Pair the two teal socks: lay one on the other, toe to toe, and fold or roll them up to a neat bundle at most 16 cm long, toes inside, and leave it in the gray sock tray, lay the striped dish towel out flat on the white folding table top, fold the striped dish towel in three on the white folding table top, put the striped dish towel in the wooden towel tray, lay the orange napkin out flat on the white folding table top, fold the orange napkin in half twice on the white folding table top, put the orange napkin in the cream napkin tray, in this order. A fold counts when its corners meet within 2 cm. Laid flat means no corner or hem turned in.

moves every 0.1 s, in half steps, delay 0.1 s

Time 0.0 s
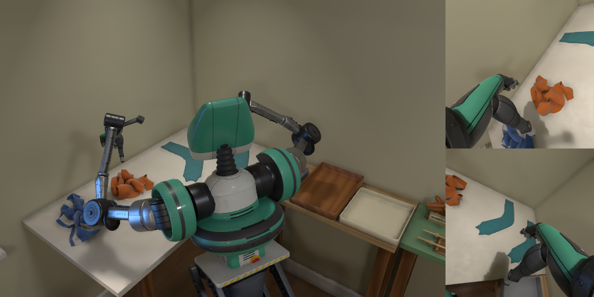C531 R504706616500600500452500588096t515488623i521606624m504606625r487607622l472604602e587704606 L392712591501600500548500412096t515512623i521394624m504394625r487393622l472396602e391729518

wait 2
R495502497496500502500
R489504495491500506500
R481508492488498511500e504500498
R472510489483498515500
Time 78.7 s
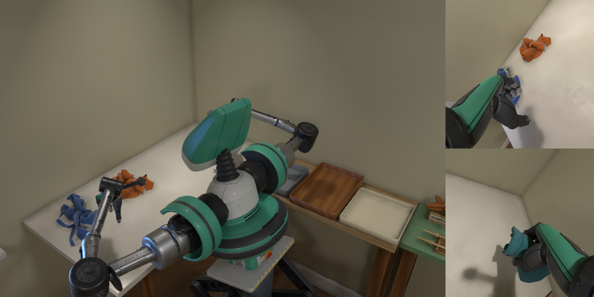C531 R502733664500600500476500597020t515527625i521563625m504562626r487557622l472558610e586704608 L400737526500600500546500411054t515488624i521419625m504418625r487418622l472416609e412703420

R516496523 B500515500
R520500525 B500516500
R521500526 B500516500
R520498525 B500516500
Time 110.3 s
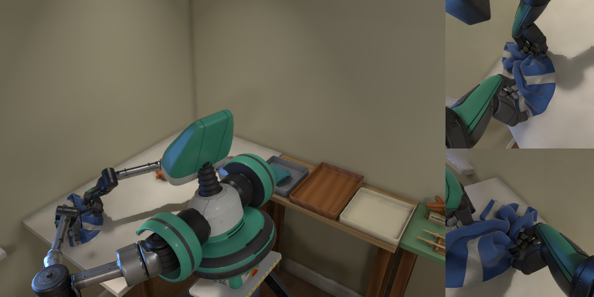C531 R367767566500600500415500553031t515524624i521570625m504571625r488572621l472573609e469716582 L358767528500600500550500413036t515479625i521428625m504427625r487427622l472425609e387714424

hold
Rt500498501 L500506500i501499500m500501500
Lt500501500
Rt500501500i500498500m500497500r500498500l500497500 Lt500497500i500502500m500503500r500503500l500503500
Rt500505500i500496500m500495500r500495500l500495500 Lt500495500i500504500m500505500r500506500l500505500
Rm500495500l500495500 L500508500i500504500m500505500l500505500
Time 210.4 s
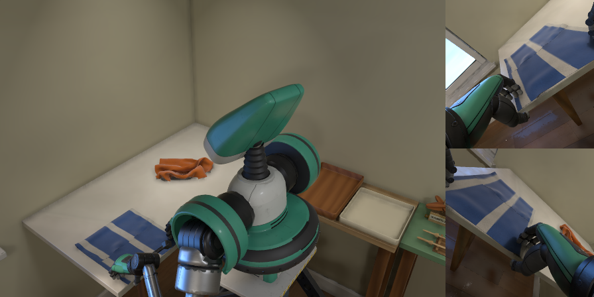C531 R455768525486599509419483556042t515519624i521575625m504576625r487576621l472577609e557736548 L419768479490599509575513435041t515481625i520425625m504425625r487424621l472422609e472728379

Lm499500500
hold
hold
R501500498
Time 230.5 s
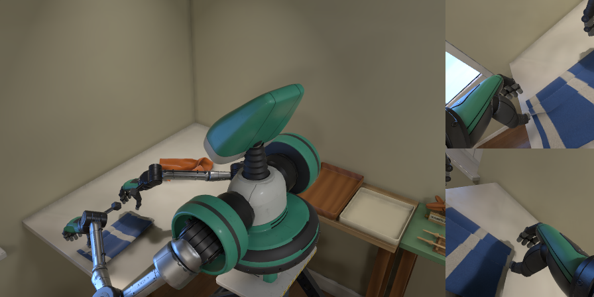C531 R407752559487599508415485550048t515516625i521578626m504578625r487578621l472580609e519718557 L375752508489599510577515437047t515485624i521422626m504423626r487421622l473420609e429715409

R507518493502500504500 L509518494504502505500e506500483
R505522496502500504500 L505520496505502503500
R503526499502500504500 L502524497
R500528500 L500528500
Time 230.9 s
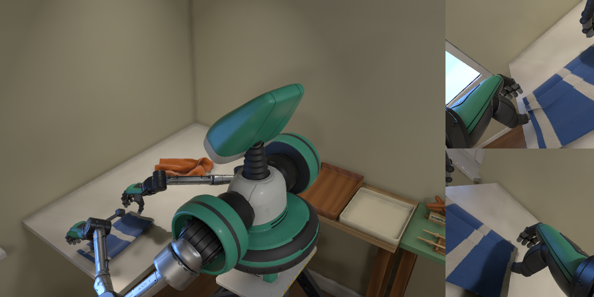C531 R409756557483598510415481549048t515516625i521578626m504578625r487578621l472580609e522721557 L376756507486598514575520437047t515485624i521422626m504423626r487421622l473420609e430716405

R497530501 L499530502499502502500
R495528504 L496528502
R494516506 L492516505500502500500
R491504506 L489506510
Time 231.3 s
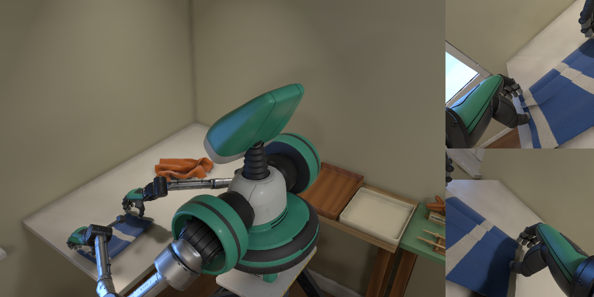C531 R408763557483598510415480549048t515516625i521578626m504578625r487578621l472580609e522722555 L376762508485598514574520436047t515485624i521422626m504423626r487421622l473420609e432718406

R486498510 L481500514
R482496512 L478498519
R481492514500498500500 L480494520502502501500
R480486513500496500500 L483494520
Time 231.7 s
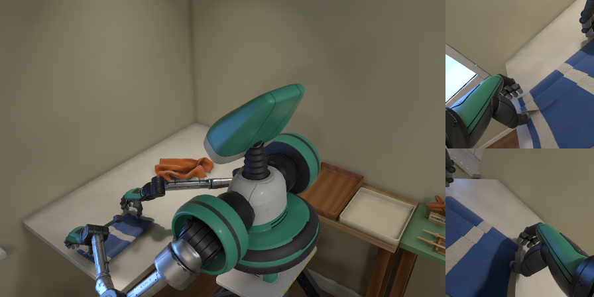C531 R405763559483598510415480549048t515516625i521578626m504578625r487578621l472580609e520721554 L372763511485598514574520436047t515485624i521422626m504423626r487421622l473420609e431718410

R477486509500494500500 L485492519500504500500
R477490509502492501500 L490492520500508500500
R476496508502492501500 L491494521500508500500
R473500504500492500500 L493498522500508500500
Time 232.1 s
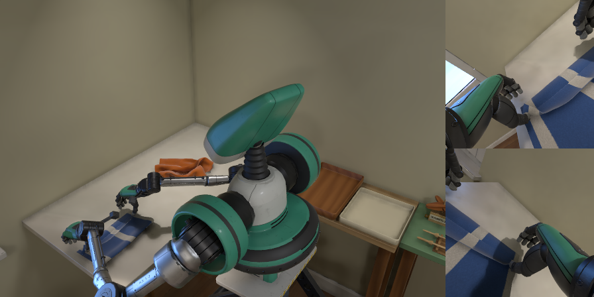C531 R400761562482598510413480545048t515516625i521578626m504578625r487578621l472580609e516719554 L369762515486598515571520433047t515485624i521422626m504423626r487421622l473420609e429717414

R470502502499492502500 L492498523500508500500
R471502505499492502500 L492498523500506500500
R472504503500492500500 L495498523502506501500
R473502504500494500500 L494500520
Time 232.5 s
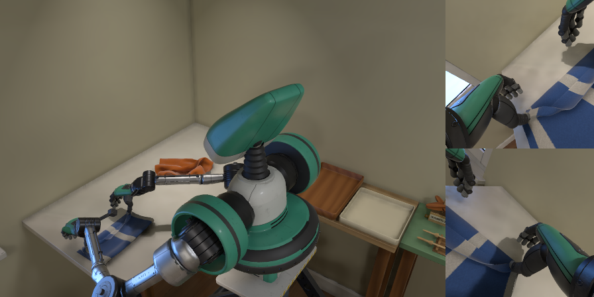C531 R394761563481598508411480540048t515516625i521578626m504578625r487578621l472580609e511715552 L367762520487598515568520429047t515485624i521422626m504423626r487421622l473420609e428717420

R480498506500496500500 L492496516500502500500
R486490507 L492492512500502500500
R491484506 L493484507
R495476504 L494476506
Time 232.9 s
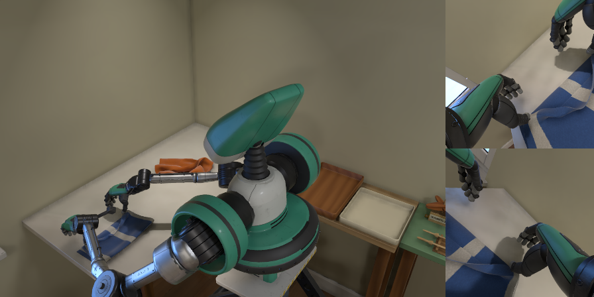C531 R389761564482598507409480537048t515516625i521578626m504578625r487578621l472580609e506712550 L365761523487598516566520428047t515485624i521422626m504423626r487421622l473420609e427716423

R498478503 L496478502
R498482503 L497482501
L497490501
hold
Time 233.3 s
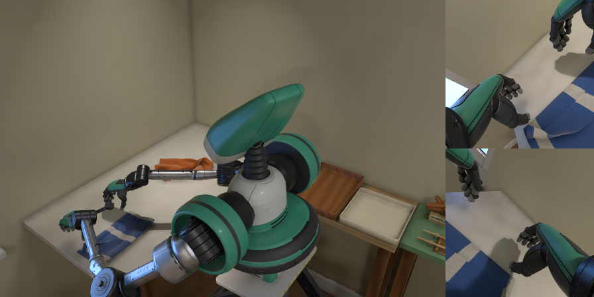C531 R389757565481598507409480537048t515516625i521578626m504578625r487578621l472580609e505711551 L364757524487598516566520427047t515485624i521422626m504423626r487421622l473420609e426715424

hold
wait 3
R502498501
L503498499
hold
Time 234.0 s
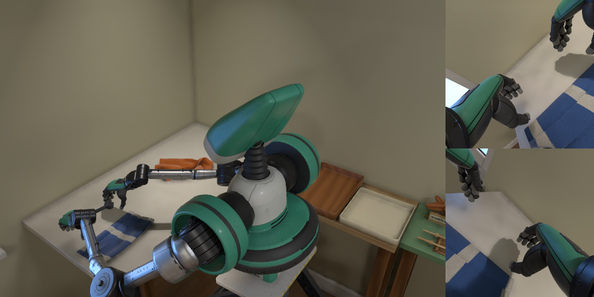C531 R388756565481598507409480537048t515516625i521578626m504578625r487578621l472580609e505711551 L364756524487598516566520427047t515485624i521422626m504423626r487421622l473420609e426714424

L500498500
hold
R503498502 L501498498
R521490511502502501500e523504524 L503490492500504500500
R544478521502504501500 L506480483500508500500
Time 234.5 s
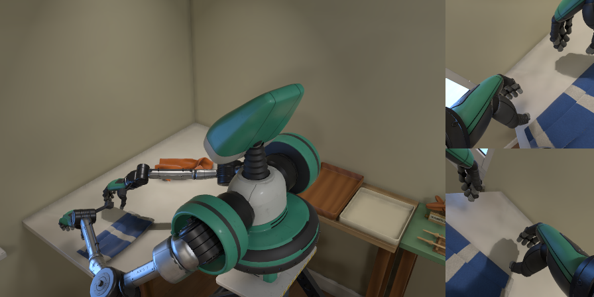C531 R389756565481598508409480537048t515516625i521578626m504578625r487578621l472580609e507711553 L364756524487598516565520427047t515485624i521422626m504423626r487421622l473420609e426714423

R569468530500508500500 L511472476499512502500
R584460536500512500500 L516470472500514500500
R592456538500512500500 L514474471500516500500e491480459
R595456538498512499500 L514482471500516500500
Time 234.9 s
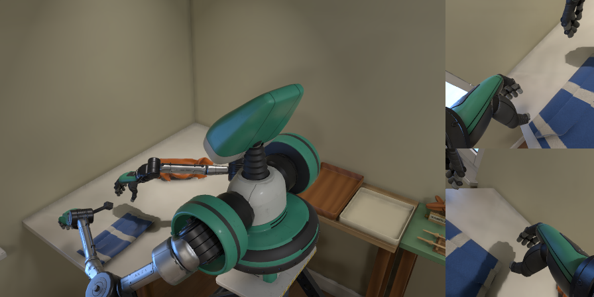C531 R402750571481598510412479542048t515516625i521578626m504578625r487578621l472580609e518714561 L366751520488598517560521422047t515485624i521422626m504423626r487421622l473420609e425712417

R595458533499512497500 L513492473500516500500
R595456530499510497500 L516500475500516500500
R595454526498510499500e581484533 L522508476501516498500
R597454520500510500500 L525516480501516498500
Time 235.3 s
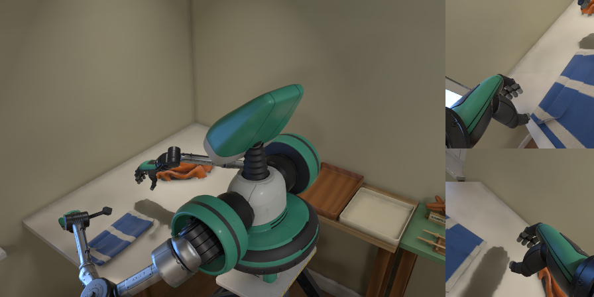C531 R422740579482598511416479549048t515516625i521578626m504578625r487578621l472580609e536714569 L370749514489598518550521416047t515485624i521422626m504423626r487421622l473420609e424709409

R600458515499510497500 L523522484500518500500
R601464513499510497500 L522528488500518500500
R602466511499508497500 L515530495500514500500
R603470510498506499500 L511530502498512499500
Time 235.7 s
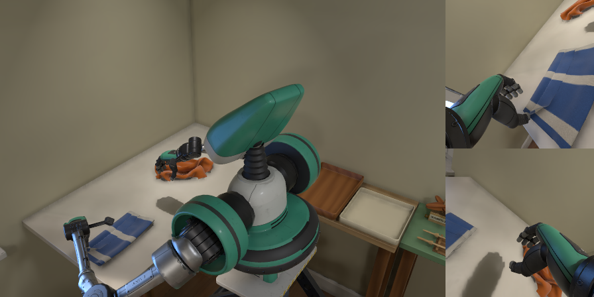C531 R443731582482598513420478556048t515516625i521578626m504578625r487578621l472580609e555710575 L375754510492598520538521410047t515485624i521422626m504423626r487421622l473420609e425709404

R597474508498506499500 L508528505498512499500
R588480504e590434504 L504528505500510500500
R570488502499502497500 L502524504502506501500
R549492501 L503518502500504500500
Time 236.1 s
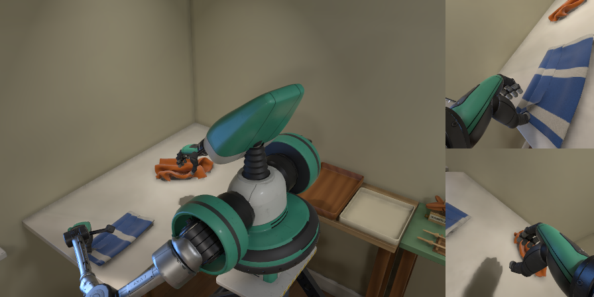C531 R464726584483598513422478559048t515516625i521578626m504578625r487578621l472580609e575699577 L376760511494598520530521407047t515485624i521422626m504423626r487421622l473420609e426710406

R526496500500502500500
R509498501 L500502500500502500500
hold
hold
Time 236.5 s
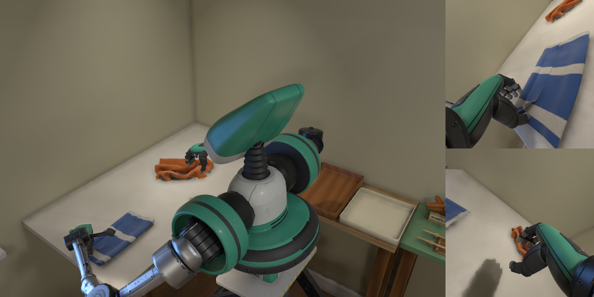C531 R471725584483598514423478560048t515516625i521578626m504578625r487578621l472580609e583691576 L377763511494598520528521406047t515485624i521422626m504423626r487421622l473420609e426711407

L493498507
L486498517500504500500
L484496528501506498500
R500500500 L482496536501508498500
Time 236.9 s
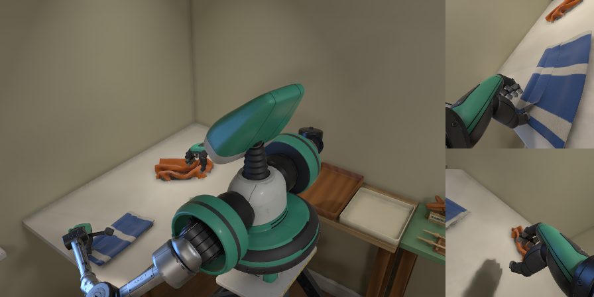C531 R471725584483598513423479560048t515516625i521578626m504578625r487578621l472580609e583691576 L375762513495598520527521406047t515485624i521422626m504423626r487421622l473420609e426711409

L483496541500510500500
L492496542499512502500
L500496540500512500500
L505498539500512500500
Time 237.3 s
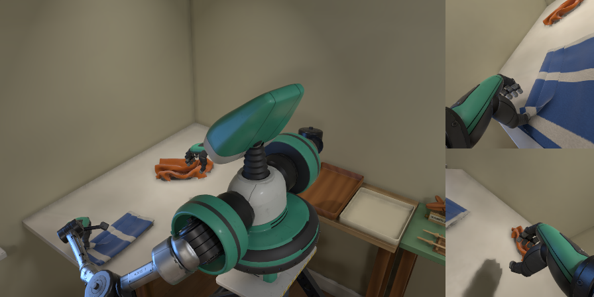C531 R471725584483598513423479560048t515516625i521578626m504578625r487578621l472580609e583691576 L372762522497598520520521404047t515485624i521422626m504423626r487421622l473420609e424712420

L510498540502510501500
L517498540500510500500
L520498535500508500500
L521500530500506500500
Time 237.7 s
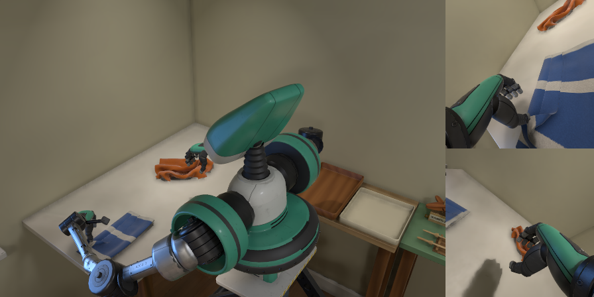C531 R471725584483598513423479560048t515516625i521578626m504578625r487578621l472580609e583691576 L374762530499598521512521403047t515485624i521422626m504423626r487421622l473420609e424712429

L519500522499506502500
L516498515
L509498508502502501500
hold
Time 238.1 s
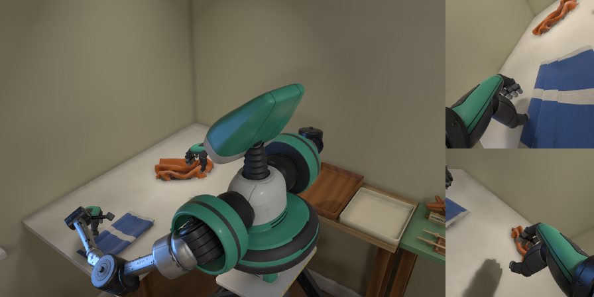C531 R471725584483598513423479560048t515516625i521578626m504578625r487578621l472580609e583691576 L378761536499598520508520402047t515485624i521422626m504423626r487421622l473420609e425712433

hold
hold
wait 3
L495488485500496500500t500497500i500502500m500501500r500503500l500503500
L489476469500492500500t500493499i500504499m500502499
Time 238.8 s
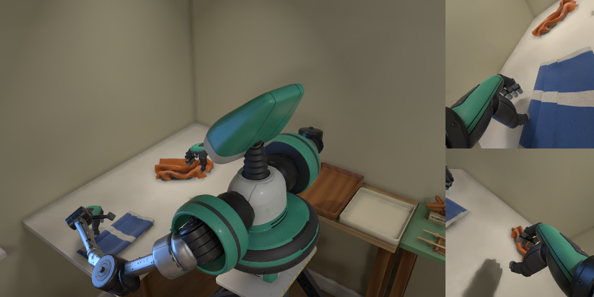C531 R471725584483598513423479560048t515516625i521578626m504578625r487578621l472580609e583691576 L379761536499598521507521403047t515485624i521422626m504423626r487421622l473420609e425712433

L483470453503490499500t500498500i500502500m500501500l500502500
L483470441503488499500t500494499i500503499m500503499e490488434
L488480430503486499500t500502500i500500501m500501500
L495492427503484499500
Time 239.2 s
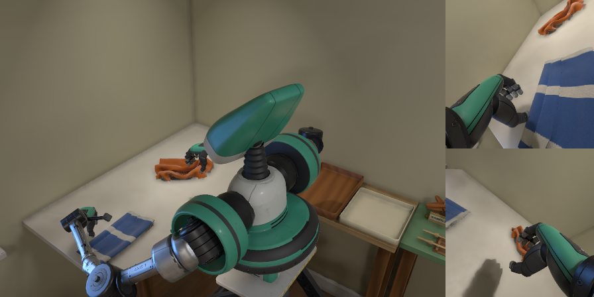C531 R471725584483598513423479560048t515516625i521578626m504578625r487578621l472580609e583691576 L376756527497598522515522404041t515480624i521425625m504424625r487424622l473422609e423711422

L500502426503484499500i500499500
L502510430500484500500
L504522450500488500500
L502532475
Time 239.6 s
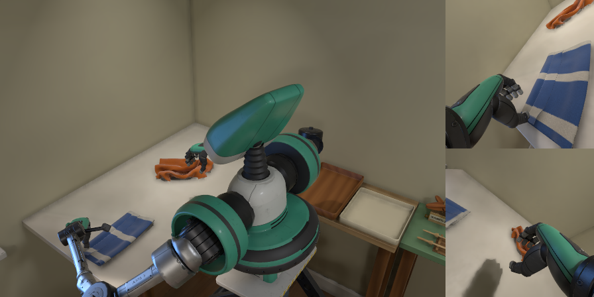C531 R471725584483598513423479560048t515516625i521578626m504578625r487578621l472580609e583691576 L375756511494597523526524406042t515482624i521425625m504425625r487424622l473422609e425709405

L501538491500498500500
L500534496
L501520498
hold
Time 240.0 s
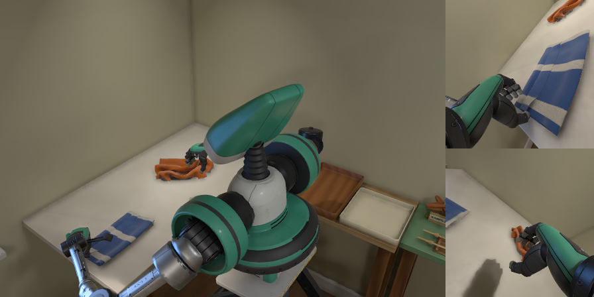C531 R471725584483598513423479560048t515516625i521578626m504578625r487578621l472580609e583691576 L376763507493597523529524407042t515482624i521425625m504425625r487424622l473422609e427711403

L500500500
hold
L500500500t500498500i500502500m500502500r500503500l500502500
Lt500496500i500504500m500505500r500505500l500505500
Lr500505500
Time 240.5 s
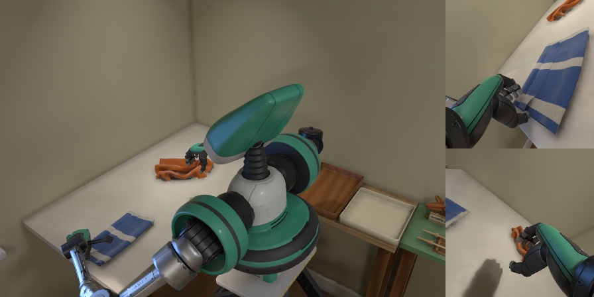C531 R471725584483598513423479560048t515516625i521578626m504578625r487578621l472580609e583691576 L376764507493597523529524407040t515481624i521426625m504426625r487426622l473423609e427711403

Lt500496500i500504500m500505500r500505500l500505500
Lt500497500i500504500m500505500r500505500l500505500
Lt500497500i500504500r500505500l500505500
Lt500497500i500504500m500505500r500505500l500505500
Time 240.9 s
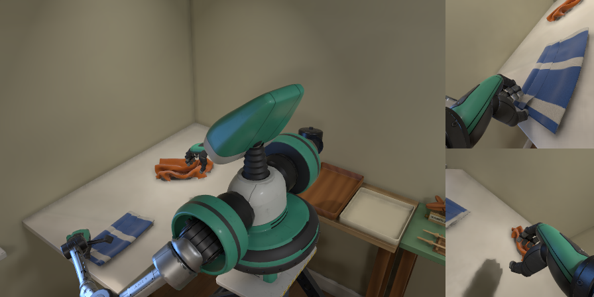C531 R471725584483598513423479560048t515516625i521578626m504578625r487578621l472580609e583691576 L376764507493597523529524407030t515477624i521431625m504433625r487432622l472430609e427711403

Lt500497500i500504500m500505500r500505500l500505500
Lt500496500i500504500m500505500r500505500l500505500
Lt500496500i500504500m500505500r500505500l500505500
Lt500496500i500504500m500505500r500505500l500505500
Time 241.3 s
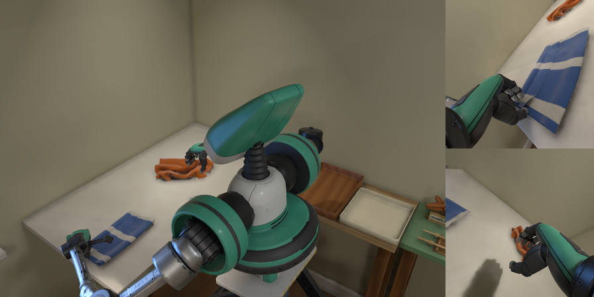C531 R471725584483598513423479560048t515516625i521578626m504578625r487578621l472580609e583691576 L376764507493597523529524407021t515473624i521436625m504438625r487439622l472436609e427711403

Lt500496500i500504500m500505500r500505500l500505500
Lt500496500i500504500m500505500r500505500l500505500
Lt500496500i500504500m500505500r500505500l500505500
Lt500496500i500504500m500505500r500505500l500506500
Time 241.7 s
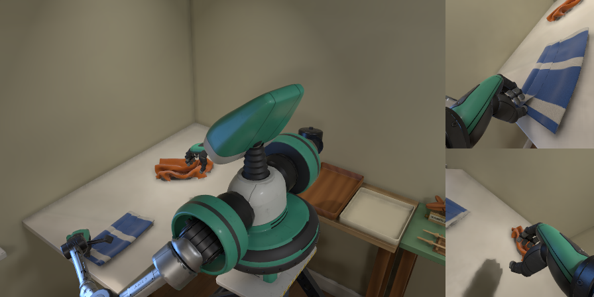C531 R471725584483598513423479560048t515516625i521578626m504578625r487578621l472580609e583691576 L376764507493597523529524407011t515468624i521441625m504445625r487445622l472442609e427711403

Lt500496500i500504500m500505500r500505500l500506500
Lt500496500i500505500m500505500r500506500l501506500
Lt500496500i500505500m500505500
Lt499495500i500505500
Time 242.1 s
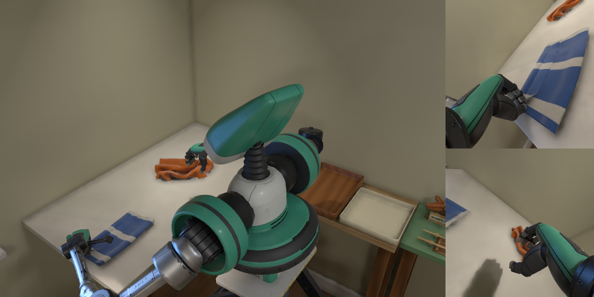C531 R471725584483598513423479560048t515516625i521578626m504578625r487578621l472580609e583691576 L376764507493597523529524407001t515464624i521446625m504450626r487451622l472450610e427711403

Lt500495500i500506499
Lt500493499i500506498
Lt500495499i500503499m501503499
Lt500490497i499505498m501505498
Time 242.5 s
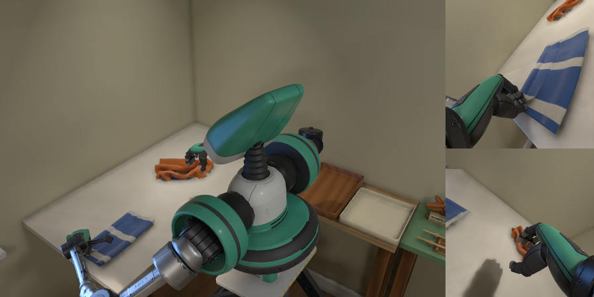C531 R471725584483598513423479560048t515516625i521578626m504578625r487578621l472580609e583691576 L376764507493597523529524407000t515464625i522449626m503451627r487453622l473451609e427711403

Lt501485495i499507498m501506497
Lt501483494i499509497
Lt500492497i500502499m500498500
Lt500491497i500497501m500497501
Li500497501m500497500
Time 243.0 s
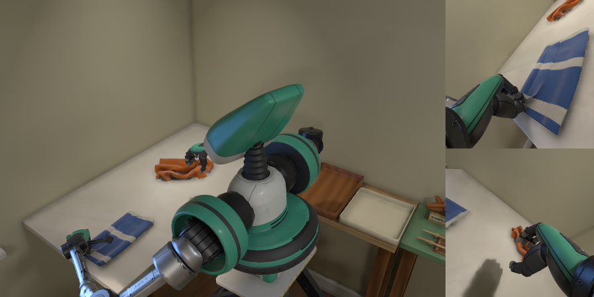C531 R471725584483598513423479560048t515516625i521578626m504578625r487578621l472580609e583691576 L376764507493597523529524407000t515462625i522449626m504451627r487453622l473451609e427711403

Li500497500m500497500
Li500497501
Lt500494498m500500499
Li500497501m500502499
